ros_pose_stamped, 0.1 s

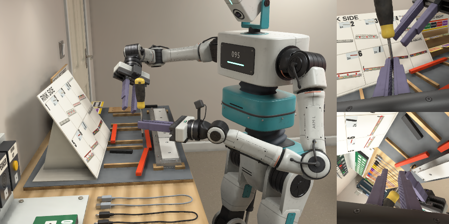R 534 -73 176, 35 69 -63, -89 4 -45, 24. L 513 -12 129, 70 -72 0, -72 -70 0, 5. Base. Camera 972 1128 531, -42 -86 -28, -90 44 -1
right_pose: {position: {x: 0.5341, y: -0.0731, z: 0.1760}, orientation: {x: -0.685, y: 0.589, z: 0.100, w: 0.417}}
right_gripper: {position: 0.0237}
left_pose: {position: {x: 0.5126, y: -0.0119, z: 0.1293}, orientation: {x: 0.652, y: -0.274, z: 0.651, w: 0.276}}
left_gripper: {position: 0.0049}
base: {forward: 0.0000, left: 0.0000, turn_left: 0.000}

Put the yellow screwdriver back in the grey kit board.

right_pose: {position: {x: 0.5205, y: -0.0615, z: 0.1732}, orientation: {x: -0.582, y: 0.614, z: 0.183, w: 0.501}}
left_pose: {position: {x: 0.5127, y: -0.0117, z: 0.1294}, orientation: {x: 0.652, y: -0.274, z: 0.651, w: 0.276}}
left_gripper: {position: 0.0000}
